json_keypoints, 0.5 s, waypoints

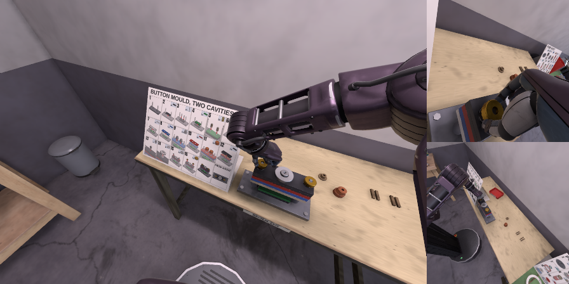R 461 18 154, 1 0 -100, 61 -79 1, 15, tips 13 20 104, 13 58 105, 6 38 53, -8 36 47, -18 35 43. Base. Camera 123 33 562, 63 30 -72, 43 -90 0
{"arm": {"points": [460.4, 18.2, 274.5, 450.4, 31.8, 154.4, 472.1, 3.9, 154.6], "thumb": [13.2, 19.9, 104.2], "index": [12.8, 58.2, 105.2], "middle": [5.6, 37.6, 53.1], "ring": [-8.4, 35.7, 47.4], "little": [-18.1, 35.4, 43.1]}, "base": [0.0, 0.0, 0.000]}

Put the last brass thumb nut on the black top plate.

{"arm": {"points": [461.1, 18.7, 273.7, 447.0, 37.4, 153.6, 476.6, -0.6, 153.8], "thumb": [12.6, 11.4, 104.4], "index": [13.1, 67.0, 105.5], "middle": [5.7, 37.5, 58.3], "ring": [-8.4, 34.7, 51.0], "little": [-18.2, 33.9, 46.7]}, "base": [0.1, 0.1, 0.000]}
